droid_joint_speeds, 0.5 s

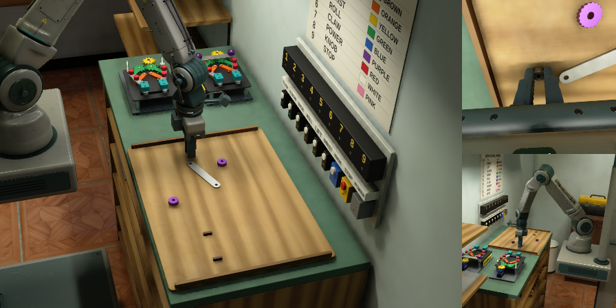R joints -23 38 -39 125 46 32 -51, 461 -65 24, 0 0 -100, 1 -100 0, 13. Torso joints 480. Base. Camera 127 -1375 1038, 26 76 -60, 95 -30 3

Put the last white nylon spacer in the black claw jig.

[-0.17, -0.08, -0.15, 0.02, -0.07, 0.09, 0.11, 1.00, 0.002, 0.000, 0.000, 0.000]
